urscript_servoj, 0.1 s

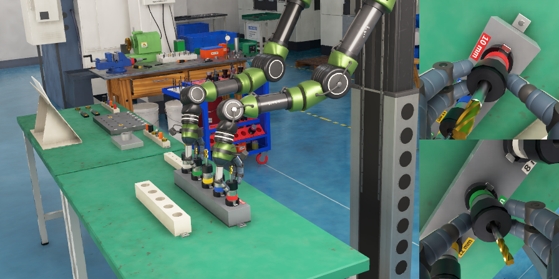R joints -7 25 63 18 -67 141, 627 -143 127, -17 -13 -98, -72 -66 22, 32, tips 0 -25 145, 12 24 146, -12 24 146. L joints -11 26 61 -17 -66 -141, 632 126 128, -21 -8 -97, 89 40 -22, 32, tips 0 25 145, 12 -24 146, -12 -24 146. Torso joints 844. Base. Camera 1397 1587 781, -41 -86 -29, -89 45 -6
servoj([-0.1137, 0.4344, 1.1066, 0.3097, -1.1648, 2.4561]) # right
rq_move(190) # right
set_thumb([0.000, -0.025, 0.145]) # right
set_index([0.012, 0.024, 0.146]) # right
set_middle([-0.012, 0.024, 0.146]) # right
servoj([-0.1950, 0.4590, 1.0691, -0.3028, -1.1522, -2.4524]) # left
rq_move(191) # left
set_thumb([0.000, 0.025, 0.145]) # left
set_index([0.012, -0.024, 0.146]) # left
set_middle([-0.012, -0.024, 0.146]) # left
set_torso([0.844])
set_base([0.000, 0.000, 0.0000])

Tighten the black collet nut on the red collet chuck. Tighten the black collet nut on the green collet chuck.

servoj([-0.1268, 0.4136, 1.1374, 0.1731, -1.0885, 2.7692]) # right
rq_move(220) # right
set_thumb([0.000, -0.012, 0.141]) # right
set_index([0.012, 0.016, 0.144]) # right
set_middle([-0.012, 0.014, 0.143]) # right
servoj([-0.1834, 0.4412, 1.0980, -0.1715, -1.0769, -2.7657]) # left
rq_move(220) # left
set_thumb([0.000, 0.011, 0.141]) # left
set_index([0.012, -0.016, 0.144]) # left
set_middle([-0.012, -0.015, 0.144]) # left
set_base([0.000, 0.000, 0.0002])
